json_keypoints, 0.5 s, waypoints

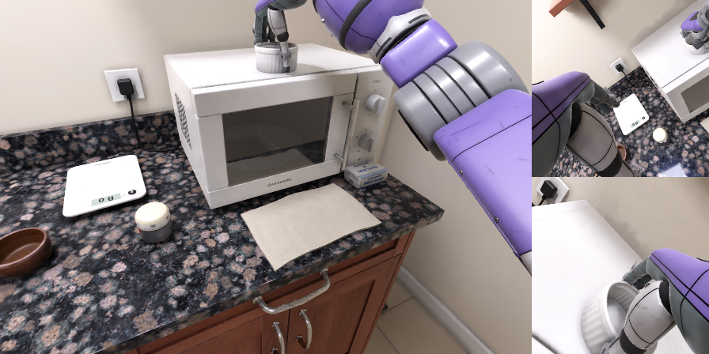R 721 -309 301, 20 -15 -97, 98 10 18, 83, tips 15 -2 125, 21 95 126, 4 96 127, -13 95 122. L 419 -27 528, 0 0 -100, -100 0 0, 96, tips 15 12 123, 21 -106 124, 4 -106 125, -13 -107 122. Camera 170 -37 411, 75 -35 -56, -42 -91 0
{"right": {"points": [697.2, -290.5, 417.2, 670.8, -314.0, 291.5, 771.1, -303.3, 310.4], "thumb": [15.2, -1.7, 125.1], "index": [21.0, 95.4, 125.7], "middle": [3.6, 96.4, 126.5], "ring": [-13.1, 94.7, 122.3]}, "left": {"points": [419.3, -26.7, 648.3, 361.3, -26.7, 528.3, 477.3, -26.7, 528.3], "thumb": [15.1, 12.0, 123.1], "index": [21.1, -105.7, 124.2], "middle": [4.0, -106.2, 125.3], "ring": [-12.5, -106.9, 121.5]}}

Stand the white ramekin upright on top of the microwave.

{"right": {"points": [697.2, -290.6, 417.4, 664.1, -314.7, 290.5, 777.5, -302.7, 311.7], "thumb": [15.3, -11.5, 123.0], "index": [21.3, 105.9, 124.5], "middle": [3.5, 104.7, 125.6], "ring": [-12.2, 106.1, 121.4]}, "left": {"points": [419.3, -26.7, 648.3, 361.3, -26.6, 528.3, 477.3, -26.7, 528.3]}}
